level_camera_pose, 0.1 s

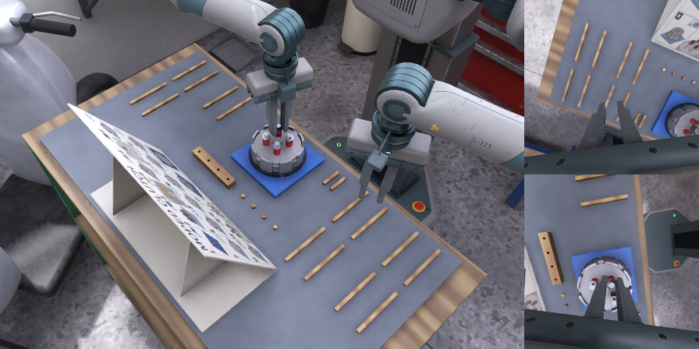R 33 807 727, 0 100 0, 92 0 40, 17. L 205 749 506, 0 100 0, -95 0 32, 24. Camera 909, 0 81 59, 100 1 0
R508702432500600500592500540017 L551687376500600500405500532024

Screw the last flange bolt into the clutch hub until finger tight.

R508702432500600500597500476000 L551687377
